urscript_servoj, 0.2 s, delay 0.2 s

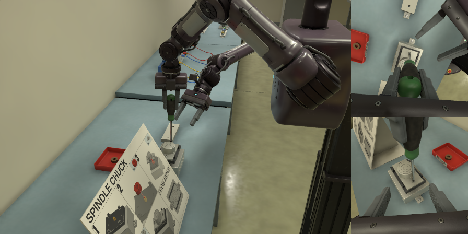R joints 46 73 -68 125 -29 -3 -116, 443 -99 162, 37 70 -61, 88 -47 0, 70. L joints 131 -6 -131 89 -45 41 -71, 484 -45 242, 1 0 -100, -98 -21 -1, 31. Torso joints 782. Base. Camera 240 1005 741, 19 -87 -45, -98 -21 0
servoj([0.7978, 1.2682, -1.1931, 2.1869, -0.5131, -0.0548, -2.0224]) # right
rq_move(92) # right
servoj([2.2813, -0.0969, -2.2814, 1.5492, -0.7838, 0.7096, -1.2453]) # left
rq_move(182) # left
set_torso([0.782])
set_base([0.000, 0.000, 0.0000])

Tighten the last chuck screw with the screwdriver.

servoj([0.7977, 1.2667, -1.1935, 2.1852, -0.5134, -0.0550, -2.0230]) # right
servoj([2.2895, -0.0975, -2.2923, 1.5649, -0.7591, 0.7104, -2.1321]) # left
rq_move(255) # left
set_base([0.000, 0.000, -0.0002])
